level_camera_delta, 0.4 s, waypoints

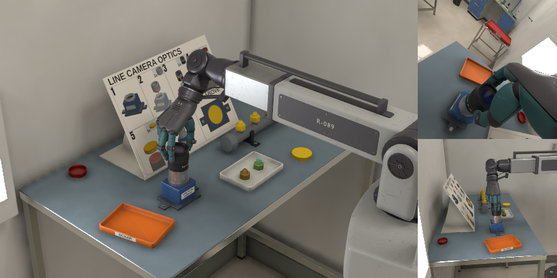R -71 933 1518, 0 100 0, -67 0 -74, 53, tips 15 11 122, 24 79 123, 6 80 123, -8 32 78, -18 32 71. Camera 1079, 0 51 86, 100 -1 0

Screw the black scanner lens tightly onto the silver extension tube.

R500500500500500500480t501519497i499492500m500491498r500499496l502499496
